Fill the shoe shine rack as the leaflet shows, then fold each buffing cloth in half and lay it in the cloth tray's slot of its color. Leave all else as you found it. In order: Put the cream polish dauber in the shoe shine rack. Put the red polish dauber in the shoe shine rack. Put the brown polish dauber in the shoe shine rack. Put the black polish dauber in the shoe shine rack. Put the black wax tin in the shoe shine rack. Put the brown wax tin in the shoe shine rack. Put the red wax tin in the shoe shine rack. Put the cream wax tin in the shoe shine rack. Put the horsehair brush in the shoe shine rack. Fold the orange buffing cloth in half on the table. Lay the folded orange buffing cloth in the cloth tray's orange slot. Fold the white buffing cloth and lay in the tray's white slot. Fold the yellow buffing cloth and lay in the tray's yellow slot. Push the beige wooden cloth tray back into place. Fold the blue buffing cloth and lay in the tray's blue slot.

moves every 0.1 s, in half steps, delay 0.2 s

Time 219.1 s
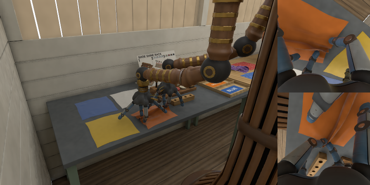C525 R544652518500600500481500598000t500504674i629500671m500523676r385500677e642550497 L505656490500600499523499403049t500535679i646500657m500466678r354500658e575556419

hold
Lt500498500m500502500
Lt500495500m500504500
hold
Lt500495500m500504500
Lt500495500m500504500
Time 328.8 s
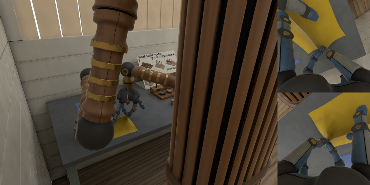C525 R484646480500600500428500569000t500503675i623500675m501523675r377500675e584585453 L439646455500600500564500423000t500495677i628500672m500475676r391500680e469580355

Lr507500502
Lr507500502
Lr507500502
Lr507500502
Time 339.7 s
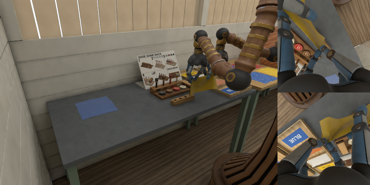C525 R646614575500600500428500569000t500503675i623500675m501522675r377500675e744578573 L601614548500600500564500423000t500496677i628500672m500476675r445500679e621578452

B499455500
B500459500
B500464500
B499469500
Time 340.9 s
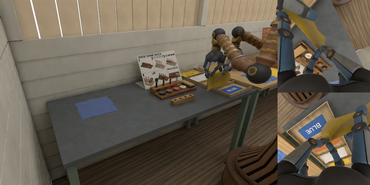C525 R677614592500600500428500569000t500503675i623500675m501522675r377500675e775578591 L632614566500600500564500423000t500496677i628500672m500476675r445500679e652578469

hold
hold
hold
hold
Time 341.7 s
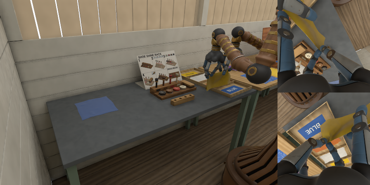C525 R677614592500600500428500569000t500503675i623500675m501522675r377500675e775578591 L632614565500600500564500423000t500496677i628500672m500476675r445500679e652578469

hold
hold
hold
hold
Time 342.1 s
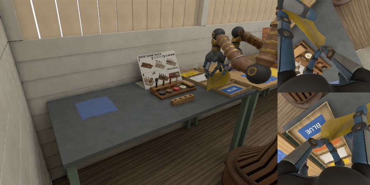C525 R677614592500600500428500569000t500503675i623500675m501522675r377500675e775578591 L632614565500600500564500423000t500496677i628500672m500476675r445500679e652578469

hold
hold
hold
hold
hold
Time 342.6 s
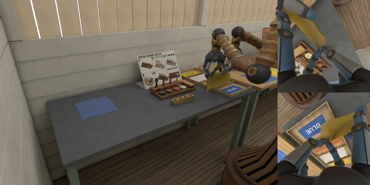C525 R677614592500600500428500569000t500503675i623500675m501522675r377500675e775578591 L632614565500600500564500423000t500496677i628500672m500476675r445500679e652578469

hold
hold
hold
hold
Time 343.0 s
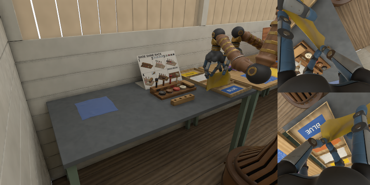C525 R677614592500600500428500569000t500503675i623500675m501522675r377500675e775578591 L632614565500600500564500423000t500496677i628500672m500476675r445500679e652578469

hold
hold
hold
hold
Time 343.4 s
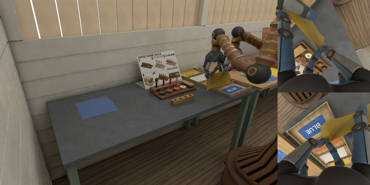C525 R677614592500600500428500569000t500503675i623500675m501522675r377500675e775578591 L632614565500600500564500423000t500496677i628500672m500476675r445500679e652578469

hold
hold
hold
hold
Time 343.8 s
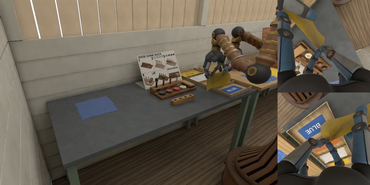C525 R677614592500600500428500569000t500503675i623500675m501522675r377500675e775578591 L632614565500600500564500423000t500496677i628500672m500476675r445500679e652578469

hold
hold
hold
hold
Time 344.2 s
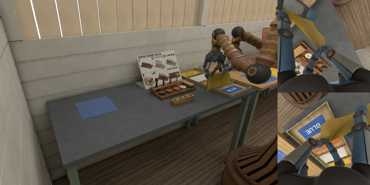C525 R677614592500600500428500569000t500503675i623500675m501522675r377500675e775578591 L632614565500600500564500423000t500496677i628500672m500476675r445500679e652578469

hold
hold
hold
hold
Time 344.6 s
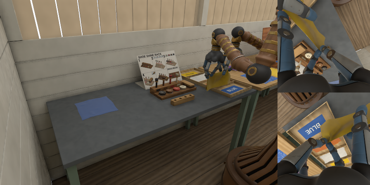C525 R677614592500600500428500569000t500503675i623500675m501522675r377500675e775578591 L632614565500600500564500423000t500496677i628500672m500476675r445500679e652578469

hold
Lr504500500
Lr503500501
hold
Lr503500501
hold
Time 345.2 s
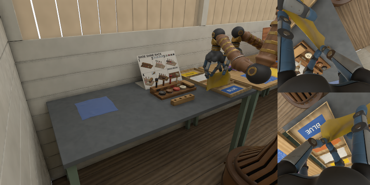C525 R677614592500600500428500569000t500503675i623500675m501522675r377500675e775578591 L632614565500600500564500423000t500496677i628500672m500476675r448500680e652578469

hold
Lr503500501
hold
Lr503500500
Lr505500500
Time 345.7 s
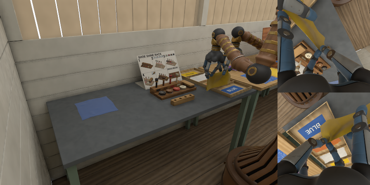C525 R677614592500600500428500569000t500503675i623500675m501522675r377500675e775578591 L632614565500600500564500423000t500496677i628500672m500476675r451500681e652578469

hold
Lr504500499
Lr505500499
Lr505500499
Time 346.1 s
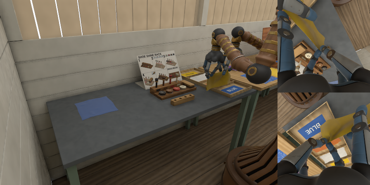C525 R677614592500600500428500569000t500503675i623500675m501522675r377500675e775578591 L632614565500600500564500423000t500496677i628500672m500476675r456500681e652578469

hold
L504498500r504500499
Lr504500499
Lr504500499
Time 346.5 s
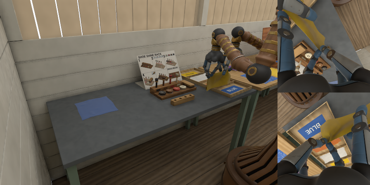C525 R677614592500600500428500569000t500503675i623500675m501522675r377500675e775578591 L632614565500600500564500423000t500496677i628500672m500476675r461500680e652578469

Lr503500500
hold
hold
R507500505 L507500505
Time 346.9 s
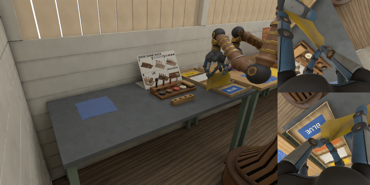C525 R677614592500600500428500569000t500503675i623500675m501522675r377500675e775578591 L632614566500600500564500423000t500496677i628500672m500476675r465500679e652578470

R513502511501500502500 L513502511501498502500
R520504519504500503500 L520502519504494503500
R526504527505500502500 L526502527505492502500
R530504534506500503500 L530504534506492503500e512508521
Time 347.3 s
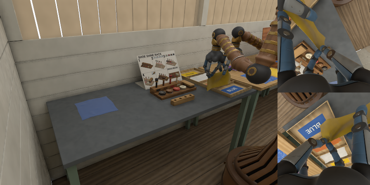C525 R678614594499600501428499569000t500503675i623500675m501522675r377500675e777579589 L633614567500600501565501424000t500496677i628500672m500476675r465500679e653579471

R531506535506500503500 L532506537506490503500e512508521
R531508540506500503500 L535504538506490503500
R531506540506500503500 L532504537506490503500
R531506540506500503500e530500497 L530504538507490505500
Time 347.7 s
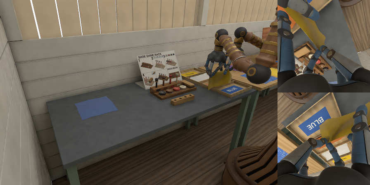C525 R684616602497600505428494569000t500503675i623500675m501522675r377500675e784581585 L639615575498600505570505429000t500496677i628500672m500476675r465500679e656581476

R528506542506500503500 L530502541507492505500
R523506545506500503500 L525502541506492503500
R519504547505500502500 L521502541506490503500
R515502547 L515502544
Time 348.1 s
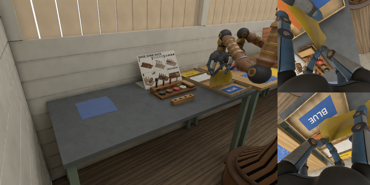C525 R690617613493599510428488568000t500503675i623500675m501522675r377500675e791581585 L646617586494599510575511435000t500496677i628500672m500476675r465500679e662583482

R508502548503500501500 L510502547503498501500
R502504549 L506502547
R499504551 L501500547
R493504550 L497500548
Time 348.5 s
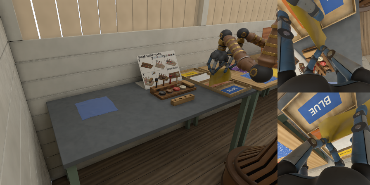C525 R692618623493599512428487568000t500503675i623500675m501522675r377500675e793580590 L648617595494599511577512438000t500496677i628500672m500476675r465500679e673585493

R491502549 L493500545
R487502546 L490500544e580490574
R487500546 L486500545e572484576
R484498545 L483500544e557482573
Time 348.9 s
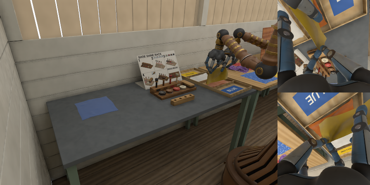C525 R690619634493599512428487568000t500503675i623500675m501522675r377500675e790577598 L647618606494599511577512438000t500496677i628500672m500476675r465500679e691584509

R483498544 L483500544e543480568
R481498545 L482500542e531478563
R482498546 L480500543
R481498545 L481498545
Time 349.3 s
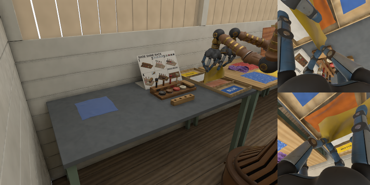C525 R686619646493599512428487568000t500503675i623500675m501522675r377500675e787572607 L643619617494599511577512438000t500496677i628500672m500476675r465500679e701580525

R483498544 L483498544
R481498545e485474538 L483496544
R481498545e483472539 L482496542
R481498545e481474536 L480496543
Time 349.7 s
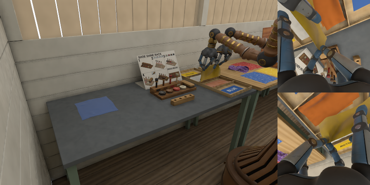C525 R682620655493599512428487568000t500503675i623500675m501522675r377500675e783567615 L640619626494599511577512438000t500496677i628500672m499476675r465500679e703575537

R481498545 L481498545
R481498545 L481498545
R484498545 L480496543
R482498546 L482496542
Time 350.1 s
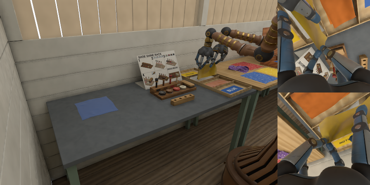C525 R678620666493599512428487568000t500503675i623500675m501522675r377500675e779562622 L635619637494599511577512438000t500496677i628500672m499476675r465500679e702569549

R482498546 L481496540
R481498545 L482498542
R481498545 L483498544
R484498545e473468529 L483498544e485466547
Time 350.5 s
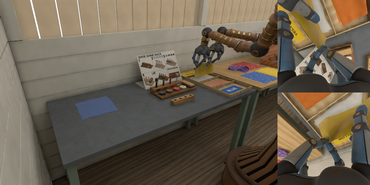C525 R674620677493599512428487568000t500503675i623500675m501522675r377500675e773556628 L631618647493599511577512438000t500496677i628500672m499476675r465500679e699563558

R484498545e473466529 L480498543
R482498546 L482498542
R481498545 L485498543
R480496543 L485498543
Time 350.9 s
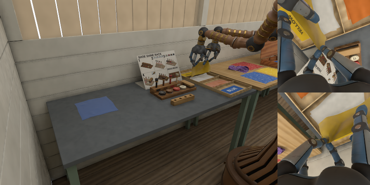C525 R670620687493599512428487568000t500503675i623500675m501522675r377500675e767549633 L627619657493599511577512438000t500496677i628500672m499476675r465500679e695556568

R480496543 L484498541503500501500
R483498535 L486496536
R488498527 L488496527
R494498517 L492496518
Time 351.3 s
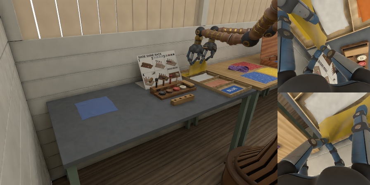C525 R665620698493599511428487568000t500503675i623500675m501522675r377500675e760543637 L624619667493599511577512438000t500496677i628500672m499476675r465500679e690549575

R495496507 L496496509
R500498500
hold
R501498497 L501498497
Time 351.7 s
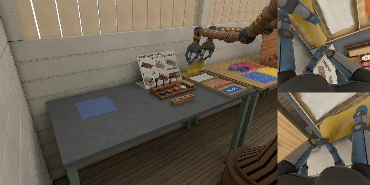C525 R664621702493599512428487568000t500503675i623500675m501522675r377500675e757541637 L622618671493599512577513438000t500496677i628500672m499476675r465500679e688547577

hold
hold
hold
L500498496
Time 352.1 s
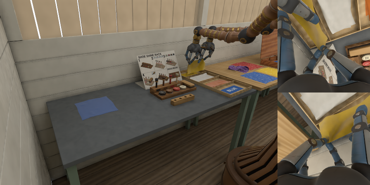C525 R664621702493599512428486568000t500503675i623500675m501522675r377500675e757541637 L622618672493599512577513438000t500496677i628500672m499476675r465500679e688547577

R500498496 L497498495
hold
hold
L501498497
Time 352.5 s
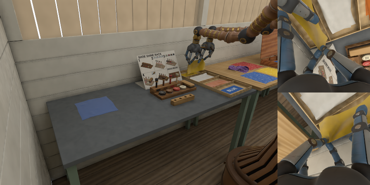C525 R663621702493599512428486568000t500503675i623500675m501522675r377500675e757541637 L622619671493599512577513438000t500496677i628500672m499476675r465500679e688547577

hold
hold
hold
hold
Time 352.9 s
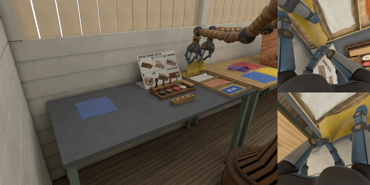C525 R663621702493599512428486568000t500503675i623500675m501522675r377500675e757541637 L622619671493599512577513438000t500496677i628500672m499476675r465500679e688547577

hold
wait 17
R502496495
hold
R501496497e492498507 Le496498509
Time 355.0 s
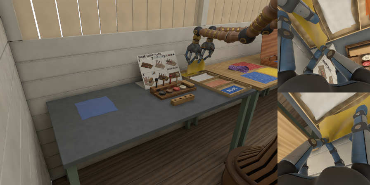C525 R664620702493599512428486568000t500503675i623500675m501522675r377500675e757541637 L622619671493599512577513438000t500496677i628500672m499476675r465500679e688547577

Re493504508 Le497504511
Re492508507 L501496497e496510509
Re492510507 Le494510510
Re492514507 Le494514510
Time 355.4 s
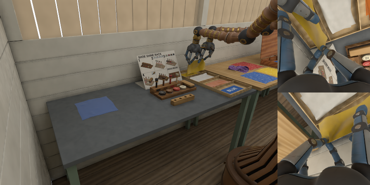C525 R664620702493599512428486568000t500503675i623500675m501522675r377500675e758543638 L622618671493599512577513438000t500496677i628500672m499476675r465500679e689549577

Re493516508 Le495516512
Re493518508 Le495518512
Re493520508 Le495520512
Re494522510 Le496522514
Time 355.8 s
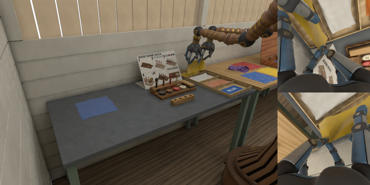C525 R664620702492599512428486568000t500503675i623500675m501522675r377500675e759548640 L622618671493599512577513438000t500496677i628500672m499476675r465500679e690554578

Re494524510 Le496524514
Re494524510 Le494524515
Re492522511 Le494522515
Re491522509 Le494522515
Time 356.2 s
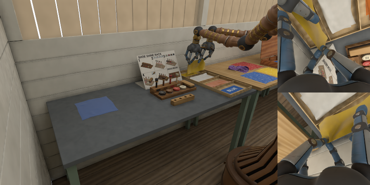C525 R664620702492599512428486568000t500503675i623500675m501522675r377500675e760555641 L622618671493599512577513438000t500496677i628500672m499476675r465500679e691561580

Re491522509 Le494522515
Re491522509 Le494522515
Re491522509 Le494520515
Re491520509 Le494520515
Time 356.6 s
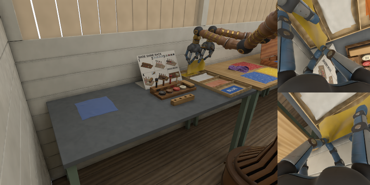C525 R664620702492599512428486568000t500503675i623500675m501522675r377500675e761561643 L622618671493599512577513438000t500496677i628500672m499476675r465500679e691568582

Re491520509 Le493520516
Re491522509 Le492520514
Re491520509 Le493520516
Re490520510 Le493520516
